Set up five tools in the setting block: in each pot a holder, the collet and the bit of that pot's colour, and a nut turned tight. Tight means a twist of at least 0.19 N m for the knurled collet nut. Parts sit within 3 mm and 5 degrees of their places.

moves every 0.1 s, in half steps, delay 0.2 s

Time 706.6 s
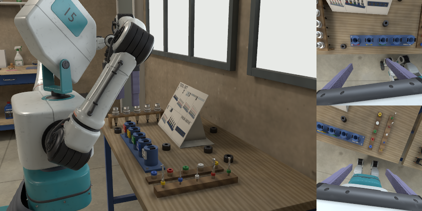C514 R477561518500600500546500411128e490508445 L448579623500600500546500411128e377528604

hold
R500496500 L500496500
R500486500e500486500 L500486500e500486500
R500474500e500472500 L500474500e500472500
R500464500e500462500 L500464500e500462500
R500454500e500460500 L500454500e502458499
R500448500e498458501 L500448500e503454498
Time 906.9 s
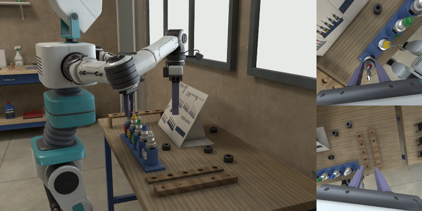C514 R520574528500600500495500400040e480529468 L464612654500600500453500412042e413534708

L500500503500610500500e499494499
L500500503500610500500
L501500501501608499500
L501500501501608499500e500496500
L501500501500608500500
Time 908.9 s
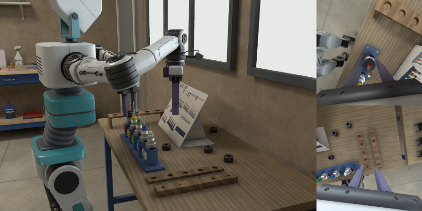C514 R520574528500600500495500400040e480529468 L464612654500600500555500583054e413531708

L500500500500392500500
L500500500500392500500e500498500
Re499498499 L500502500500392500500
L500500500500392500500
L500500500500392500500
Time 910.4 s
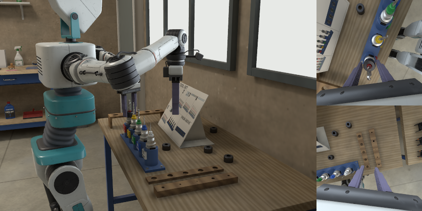C514 R520574528500600500495500400040e480528468 L464612654500600500440500420054e413533708

L500500500500392500500
L500502500500392500500e499504501
L500500500500392500500
L500500500499400499500
L500500500499438499500e500496500
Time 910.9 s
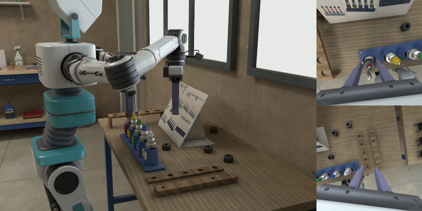C514 R520574528500600500495500400040e480529468 L464612654500600501540501408054e413535708

hold
L500498500500498500500
L500500500500500500460
L500500500500500500460
L500500500500500500460
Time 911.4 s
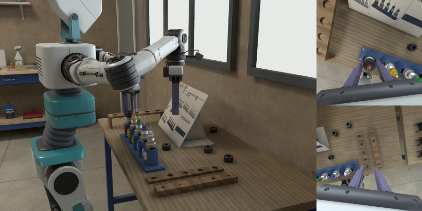C514 R520574528500600500495500400040e480529468 L464612654500600500571500430054e413534708

L500500500500500500460
L500500500500500500490
L500500500500500500490
L500500500500500500490
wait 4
L500500500500548500500
L500500500500594500500
L500500500500606500500
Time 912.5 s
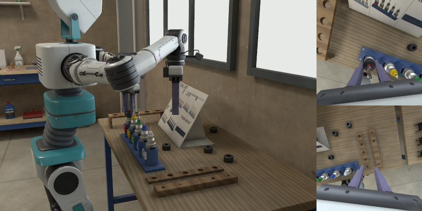C514 R520574528500600500495500400040e480529468 L464612654500600500568500426041e413534708

L500500500500608500500e501494499
L500500500501608501500
L500500500501608501500
L500500500500608500500
L500500500500610500500e501496501
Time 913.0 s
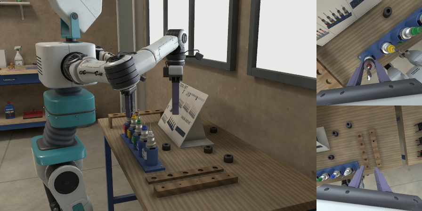C514 R520574528500600500495500400040e480528468 L464612654500600500472500404041e413534708

L500500500500610500500
L500500500500608500500
L500500500500608500500e500492500
L500500500500608500500
L500500500500608500500
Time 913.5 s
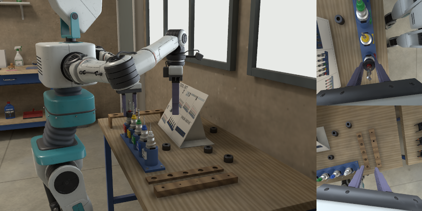C514 R520574528500600500495500400040e480528468 L464612654500600500403500476041e413534708

L500500500500608500500
Re499500501 L500500500500608500500e501494499
L501500501500608500500
L501500501500610500500
L501500501500608500500
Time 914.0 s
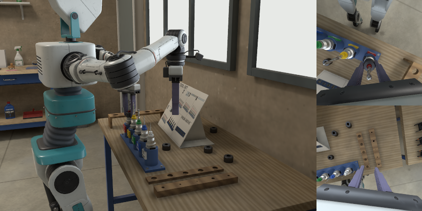C514 R520574528500600500495500400040e480528468 L464612654500600500430500572041e413532708

L500500500500608500500e500494500
L500500500500608500500
L500500500500608500500
L500500500500602500513e500494500
L500500500500564500500
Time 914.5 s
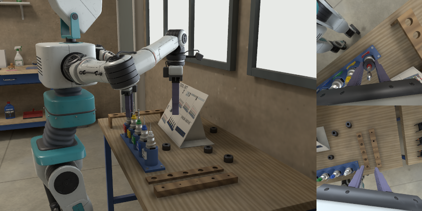C514 R520574528500600500495500400040e480528468 L464612654500600500527500596041e413531708

hold
hold
L500502500500492500500
L500502500500456500500
L500500500500416500500
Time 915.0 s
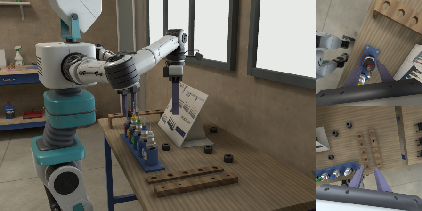C514 R520574528500600500495500400040e480528468 L464612654500600500560500580054e413531708

L500500500500398500500
L501500501500396500500e500500500
L500500500500396500500
L500500500500396500500
L500500500500396500500e501498499
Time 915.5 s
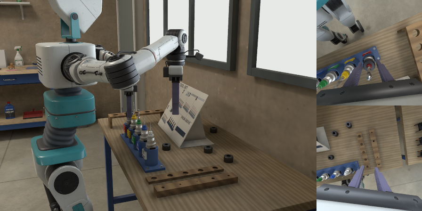C514 R520574528500600500495500400040e480528468 L464612654500600500482500598054e413532708

L500500500500396500500
L499500499500396500500
L500500500500396500500
L500500500501396501500
L500500500500394500500e503498497
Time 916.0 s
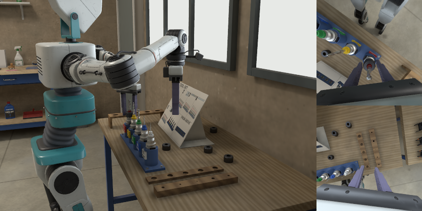C514 R520574528500600500495500400040e480528468 L464612654500600500407500538054e413532708

L500500500500396500500
L500500500500396500500
L500500500500396500500
L500500500500396500500e501502501
L500500500500396500500
